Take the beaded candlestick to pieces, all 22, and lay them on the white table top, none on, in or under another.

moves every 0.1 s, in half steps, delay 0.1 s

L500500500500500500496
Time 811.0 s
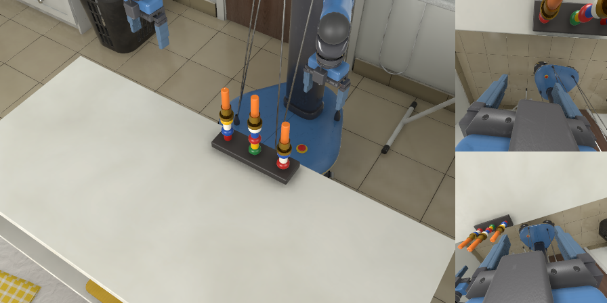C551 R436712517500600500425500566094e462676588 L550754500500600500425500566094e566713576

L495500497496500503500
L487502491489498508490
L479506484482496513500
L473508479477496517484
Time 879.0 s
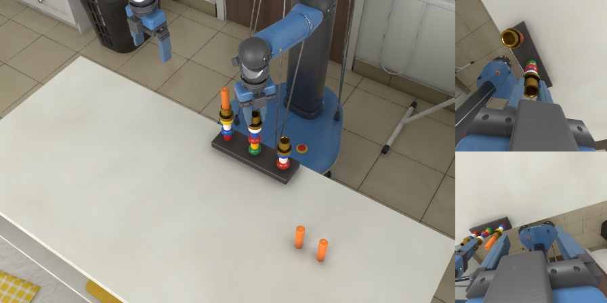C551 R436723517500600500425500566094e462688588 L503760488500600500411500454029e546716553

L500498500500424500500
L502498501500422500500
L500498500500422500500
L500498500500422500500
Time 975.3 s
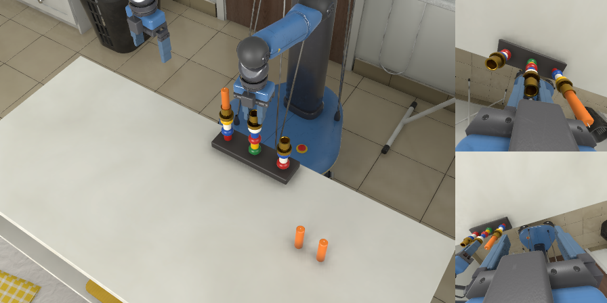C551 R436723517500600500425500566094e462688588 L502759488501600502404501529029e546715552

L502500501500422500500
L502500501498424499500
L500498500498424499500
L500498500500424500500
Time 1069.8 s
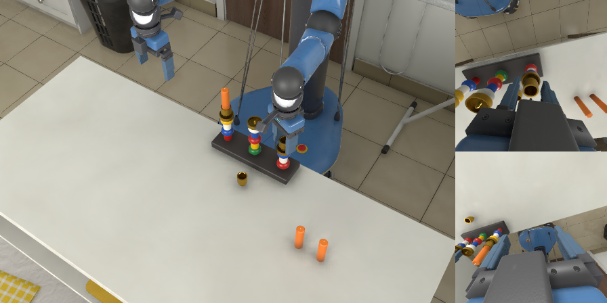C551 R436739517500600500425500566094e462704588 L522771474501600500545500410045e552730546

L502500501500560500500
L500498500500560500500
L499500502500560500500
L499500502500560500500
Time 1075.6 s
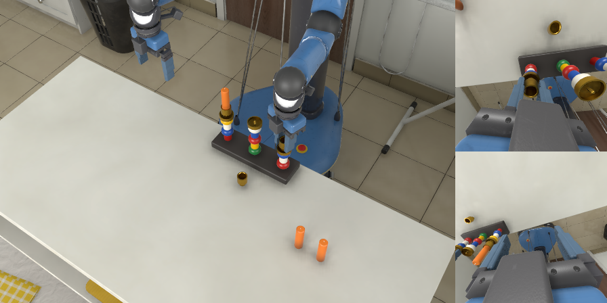C551 R436739517500600500425500566094e462704588 L522772474499600500439499579029e552730546

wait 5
L500498500500482500500
L502498501500450500500
L502498501500430500500
L500498500500424500500
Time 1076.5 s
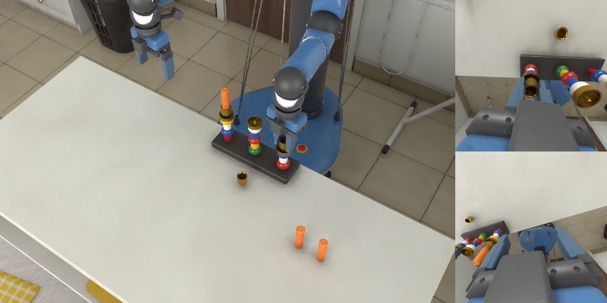C551 R436739516500600500425500566094e462704588 L522772474499600500417499556029e552730547

L500498500500422500500
L502498501500422500500
L502498501500424500500
L502498501500424500500
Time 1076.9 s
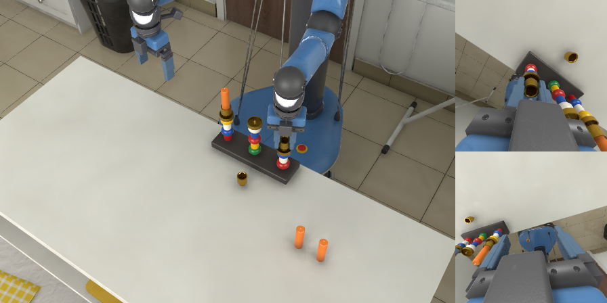C551 R436739517500600500425500566094e462704588 L522772474499600499400499499029e552731547

L499498502500422500500
L499498502500422500500
L499498502500424500500
L502498501500424500500
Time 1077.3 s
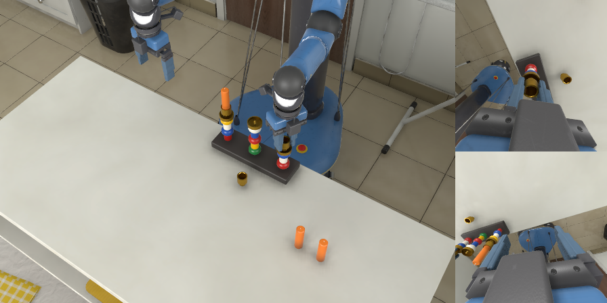C551 R436739516500600500425500566094e462704588 L522772474500600499422499437029e552731547

L502498501500422500500
L502498501500422500500
L499498502500424500500
L499498502500424500500
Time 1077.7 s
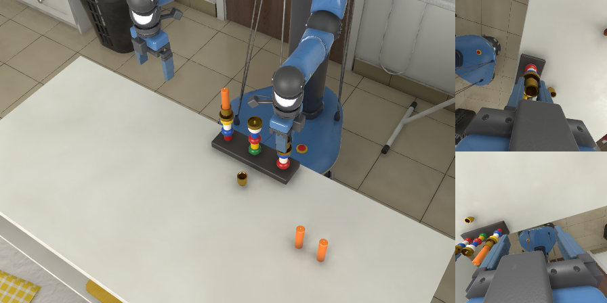C551 R436739517500600500425500566094e462704588 L522772474501600499464499407029e552731547

L499498502502422501500
L499498502500422500500
L499498502500422500500
L499498502500422500500
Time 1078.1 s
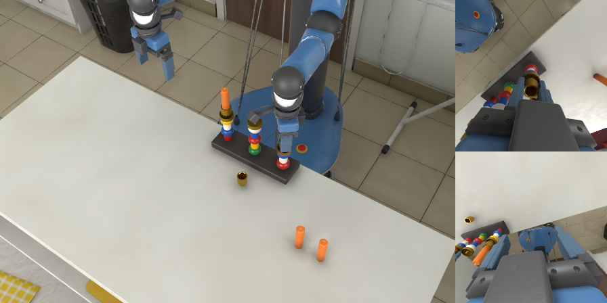C551 R436739516500600500425500566094e462704588 L522772474501600500523500403029e552730547

L500498500500424500500
L500498500500442500500
L500498500500472500500
hold
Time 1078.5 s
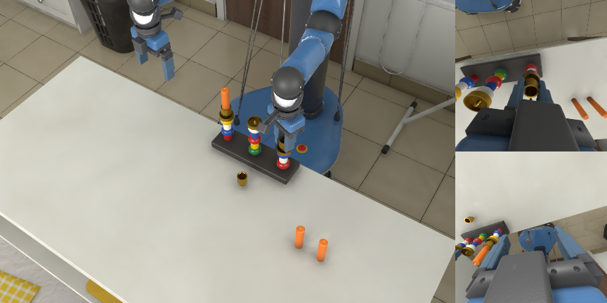C551 R436739517500600500425500566094e462704588 L522772475501600500561500421029e552730546

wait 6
L500496500
hold
L500500500
hold
hold
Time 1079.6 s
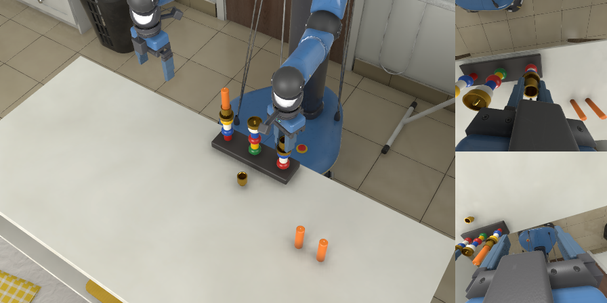C551 R436739517500600500425500566094e462704588 L522772475501600500561500421029e552730546

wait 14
L500500500500500500516
hold
hold
hold
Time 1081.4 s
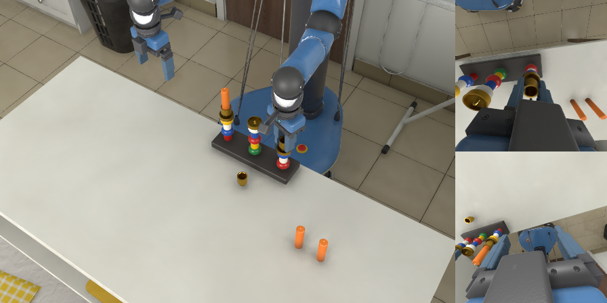C551 R436739517500600500425500566094e462704588 L522772474501600500561500421043e552730546

hold
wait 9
L500498500500500500495
hold
hold
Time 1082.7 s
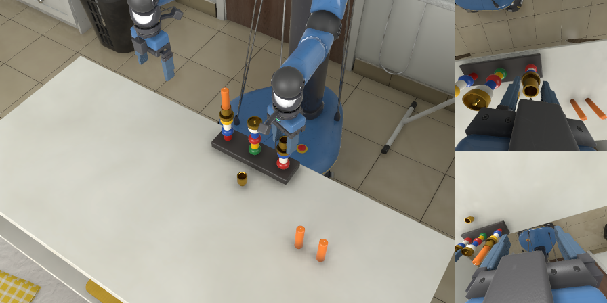C551 R436739517500600500425500566094e462704588 L522771474501600500561500421041e552730546

L502500501500500500495
hold
L499500502500500500495
hold
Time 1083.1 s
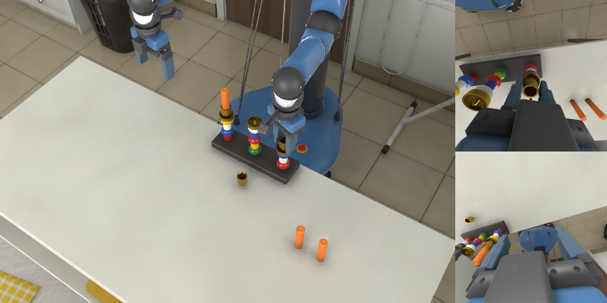C551 R436739517500600500425500566094e462704588 L522772475501600500561500421031e552730546

L500498500500500500495
hold
hold
hold
L500498500500500500495
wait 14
L500500500500500500516
hold
hold
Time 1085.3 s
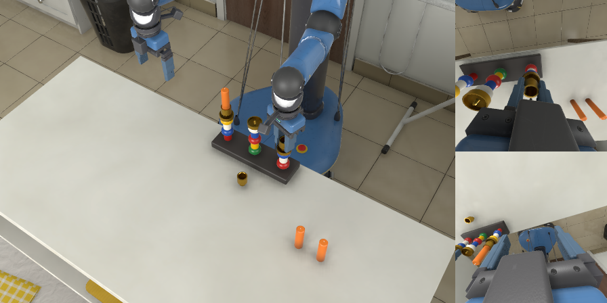C551 R436739517500600500425500566094e462704588 L522772474501600500561500421029e552730546

hold
hold
hold
hold
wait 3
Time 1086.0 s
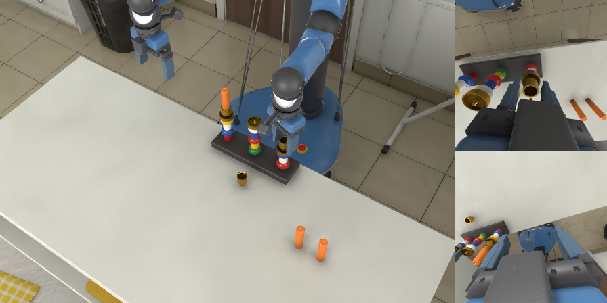C551 R436739517500600500425500566094e462704588 L522772474501600500561500421045e552730546

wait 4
L500498500500514500500
L500498500500538500500
L502498501500554500500
L501500503500560500500
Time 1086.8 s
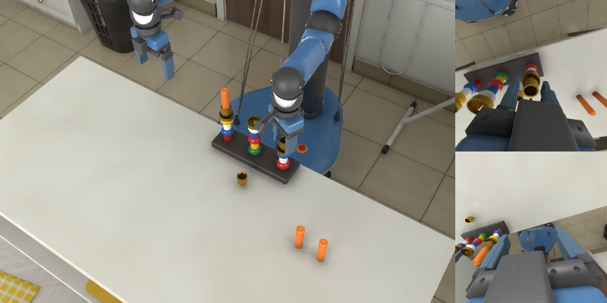C551 R436739517500600500425500566094e462704588 L522771474501600500539500408045e552730546

L499500502500560500500
L500500500500560500500
L500500500502560501500
L500500500502560501500
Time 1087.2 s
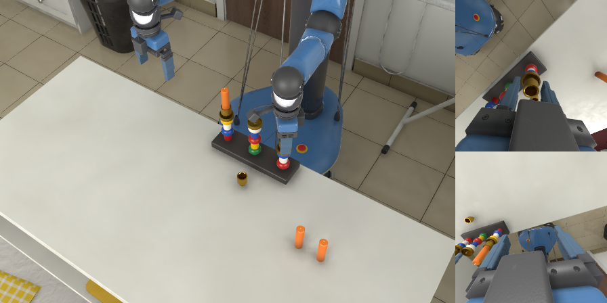C551 R436739517500600500425500566094e462704588 L522772475501600500493500400045e552730546

L500498500500560500500
L500498500500560500500
L500500500500560500500
L500500500500558500500
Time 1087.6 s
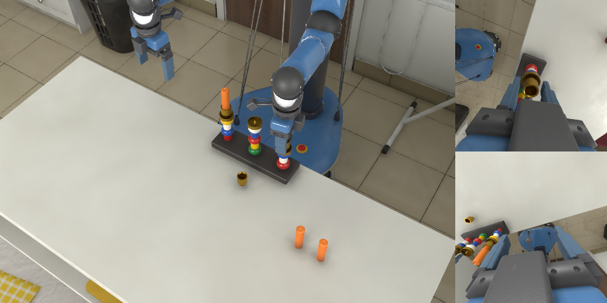C551 R436739517500600500425500566094e462704588 L522772474501600500449500414045e552730546

L502498501501558498500
L502498501501560498500
L500500500500560500500
L500500500502560501500
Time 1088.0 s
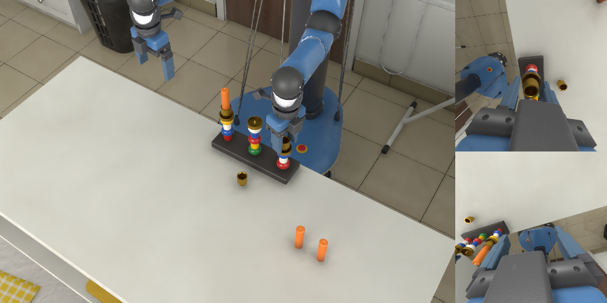C551 R436739517500600500425500566094e462704588 L522772474501600500413501451045e552730546

L499498502502560501500
L500498500500560500500
L500500500500558500500
L500500500500558500500
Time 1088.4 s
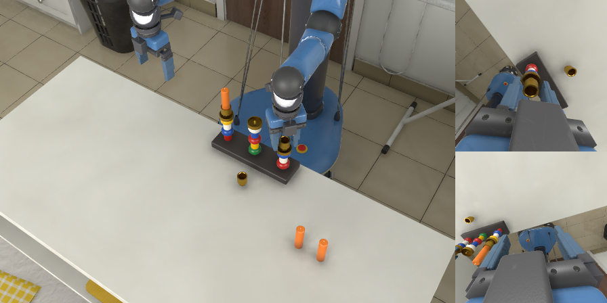C551 R436739517500600500425500566094e462704588 L522772474501600500401501489045e552730546

L500500500500560500500
L501500503500560500500
L501498503500560500500
L500498500500560500500
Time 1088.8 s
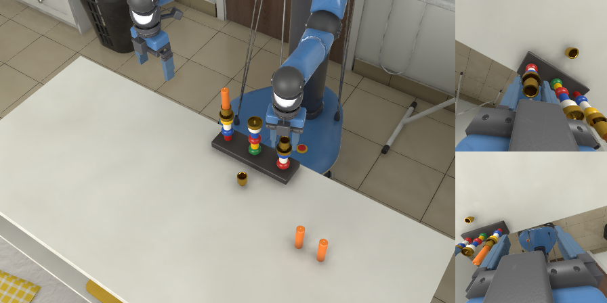C551 R436739517500600500425500566094e462704588 L522772474501600499406501535045e552730547

L500500500503560499500
L502500501503558499500
L500500500500558500500
L500500500500546500500
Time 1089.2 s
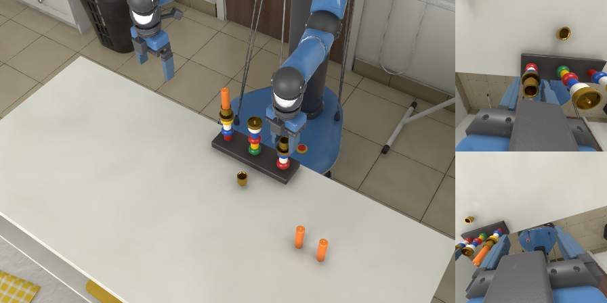C551 R436739517500600500425500566094e462704588 L522772474501600500432501573045e552730546

L500498500500522500500
hold
hold
hold
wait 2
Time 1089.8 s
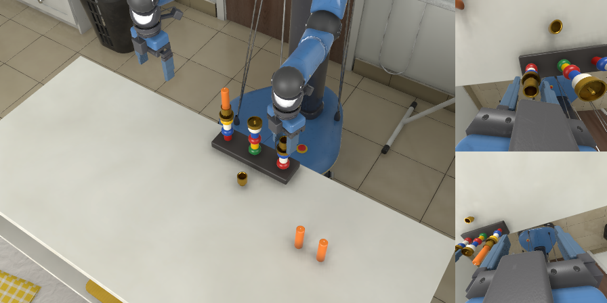C551 R436739517500600500425500566094e462704588 L522772474501600500439501579045e552730546

hold
L501500503500500500495
hold
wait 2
L500498500500500500495
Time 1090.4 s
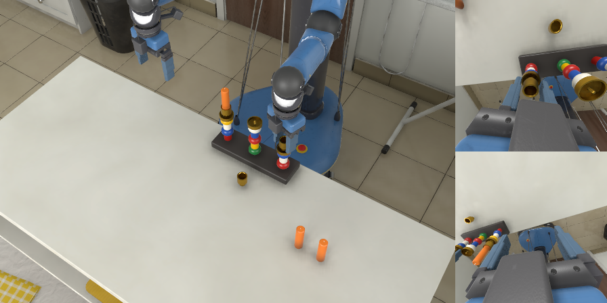C551 R436739517500600500425500566094e462704588 L522772475501600500439501579040e552730547

hold
L500500500500500500495
L500500500
L500500500500500500495
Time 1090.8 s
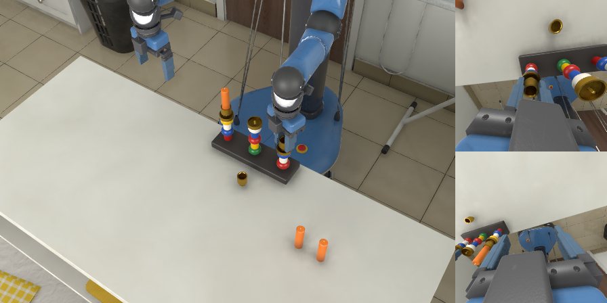C551 R436739517500600500425500566094e462704588 L522772474501600500439501579030e552730546

hold
hold
hold
L500500500500500500505
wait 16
L500500500500494500500
L500500500500480500500
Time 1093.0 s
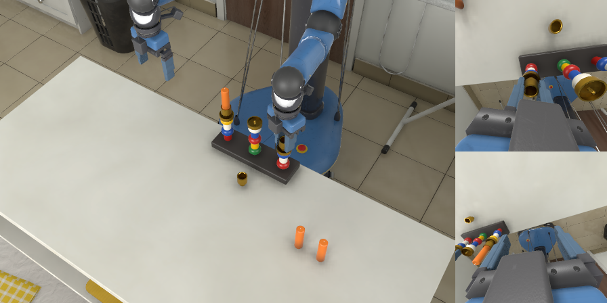C551 R436739517500600500425500566094e462704588 L522772474501600500438500578029e552730546

L500500500498472499500
L500500500498470499500
L500498500500470500500
L500498500498470499500
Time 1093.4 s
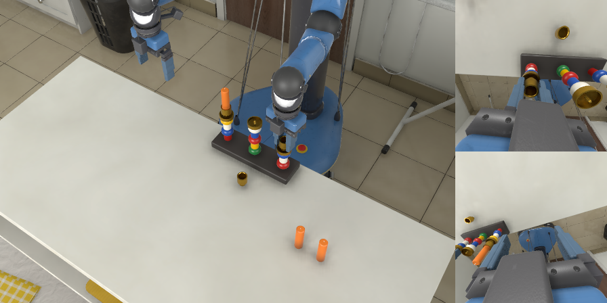C551 R436739517500600500425500566094e462704588 L522772474501600500422500562029e552730546

L500500500498470499500
L500500500498470499500
L500498500498470499500
L500498500498470499500
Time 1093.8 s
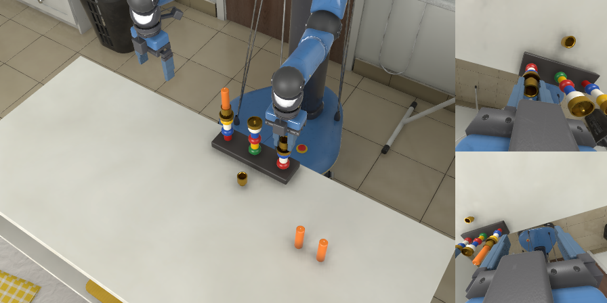C551 R436739517500600500425500566094e462704588 L522772474501600500409501542029e552730546

L500498500498470499500
L500498500498472499500
L500498500498472499500
L500498500498470499500
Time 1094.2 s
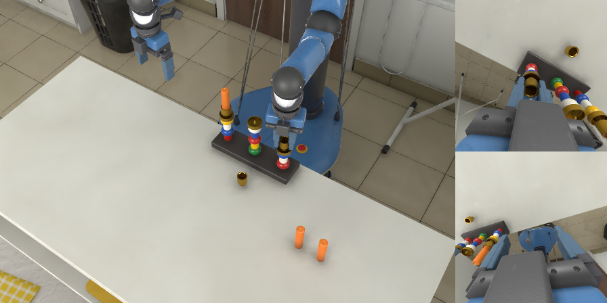C551 R436739517500600500425500566094e462704588 L522772475501600500402501521029e552730546

L500498500498470499500
L500498500498470499500
L500498500500470500500
L500498500500470500500
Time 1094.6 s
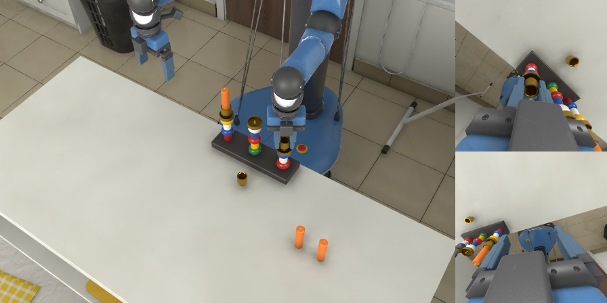C551 R436739517500600500425500566094e462704588 L522772475501600500400501497029e552730546

L500498500498478499500
L500498500498490499500
hold
hold
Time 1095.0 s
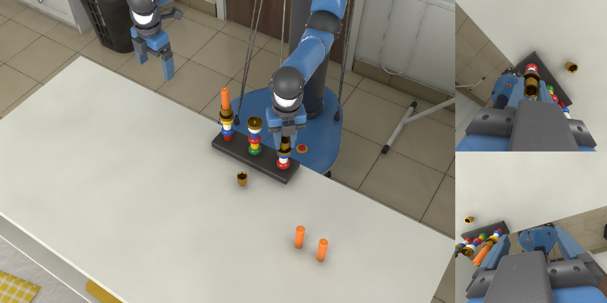C551 R436739517500600500425500566094e462704588 L522772475501600500401501487029e552730547

L500498500500484500500
L500498500500454500500
L500498500498434499500
L500498500498428499500
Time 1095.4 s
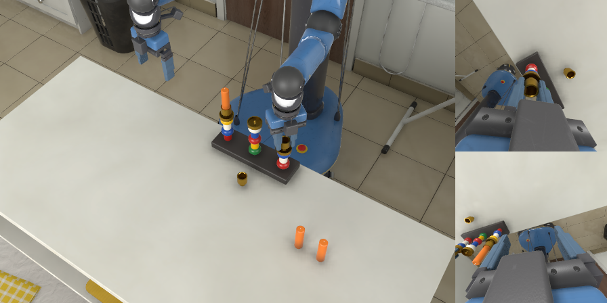C551 R436739517500600500425500566094e462704588 L522772475501600500409501458029e552730547

L500498500500428500500
L500498500500428500500
L500498500498428499500
L500498500500428500500
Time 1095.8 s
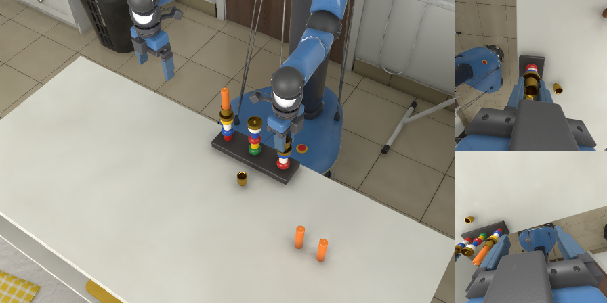C551 R436739517500600500425500566094e462704588 L522772475501600500446501416029e552730546

L500498500500428500500
L500498500498428499500
L500498500498428499500
L500498500500428500500
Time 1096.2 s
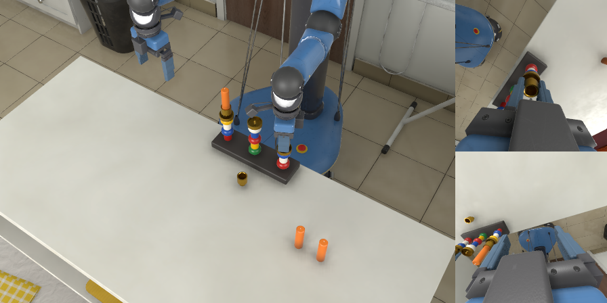C551 R436739517500600500425500566094e462704588 L522771474501600500498500400029e552730546

L500498500500428500500
L502498501498428499500
L502498501498428499500
L500498500498444499500
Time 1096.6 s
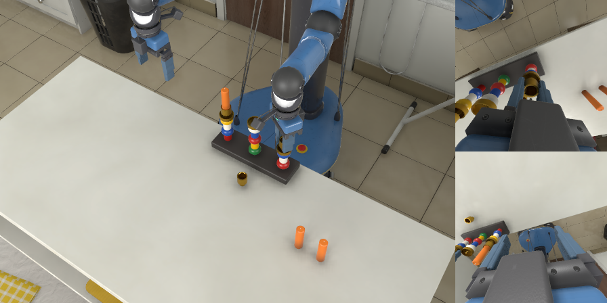C551 R436739516500600500425500566094e462704588 L522771474501600501552500414029e552730546

hold
L500500500498494499500
hold
hold
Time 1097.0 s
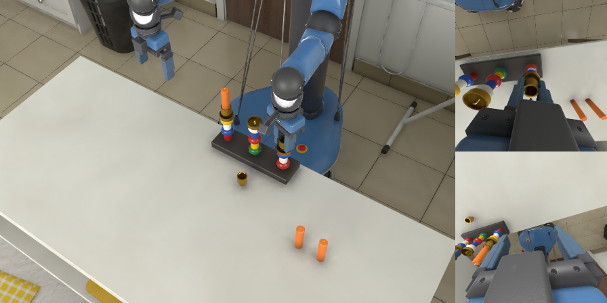C551 R436739517500600500425500566094e462704588 L522771474501600501561500421029e552730546

L500498500500500500500
hold
hold
L500496500
hold
L500500500
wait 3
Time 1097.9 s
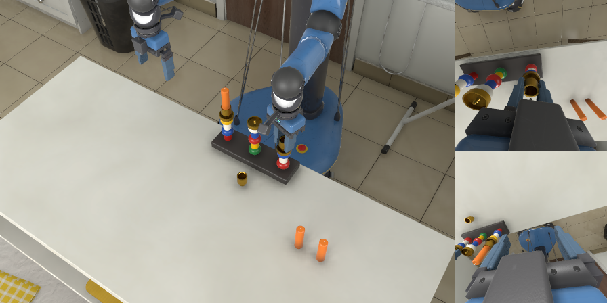C551 R436739517500600500425500566094e462704588 L522771474501600501561500421029e552730546

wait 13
L500500500500500500516
hold
hold
hold
hold
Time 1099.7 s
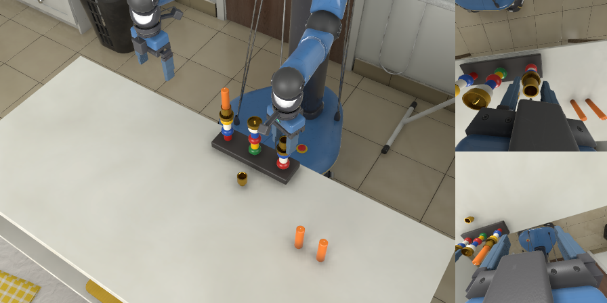C551 R436739517500600500425500566094e462704588 L522772474501600501561500421045e552730546

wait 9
L500498500500508500500
L500498500500530500500
L502500501500552500500
L501500503500560500500
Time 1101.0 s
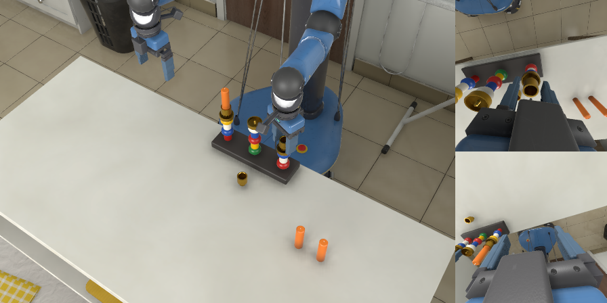C551 R436739517500600500425500566094e462704588 L522771474501600501548500412045e552730546

L502500501500560500500
L500498500500560500500
L500498500502558501500
L500500500502558501500
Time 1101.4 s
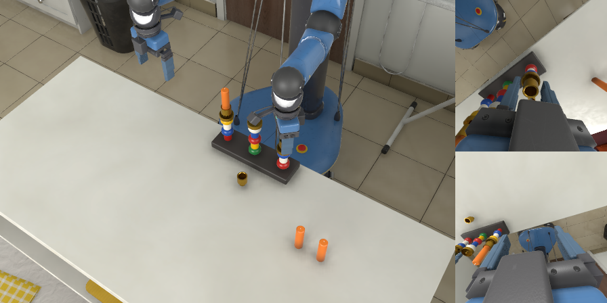C551 R436739517500600500425500566094e462704588 L522771474501600500503500400045e552730546

L502500501500560500500
L502500501500560500500
L500498500500560500500
L500498500500560500500
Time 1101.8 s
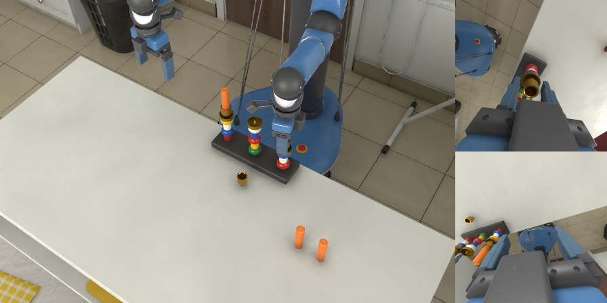C551 R436739517500600500425500566094e462704588 L522772474501600501458501409045e552730546

L499500502500560500500
L499500502501560498500
L500498500501558498500
L500498500500558500500
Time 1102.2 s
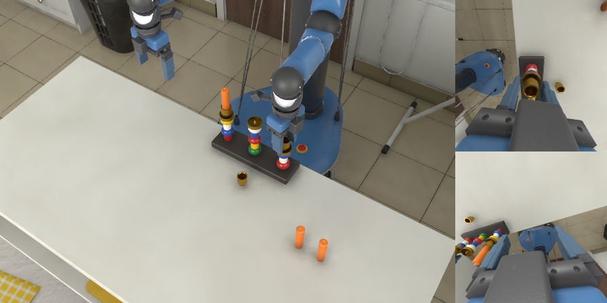C551 R436739517500600500425500566094e462704588 L522771474502600500422502438045e552730546

L500500500502560501500
L500500500502560501500
L500500500500560500500
L502500501500560500500
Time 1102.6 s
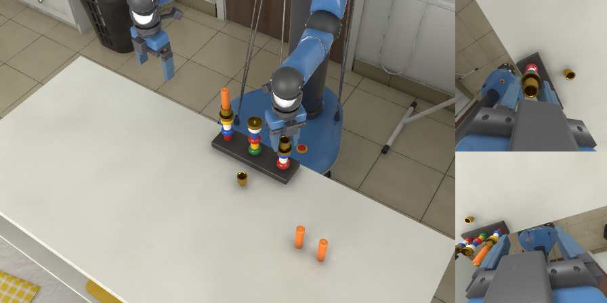C551 R436739517500600500425500566094e462704588 L522771474501600500402501480045e552730546

L502498501500560500500
L500498500500558500500
L499500502500558500500
L499500502500560500500
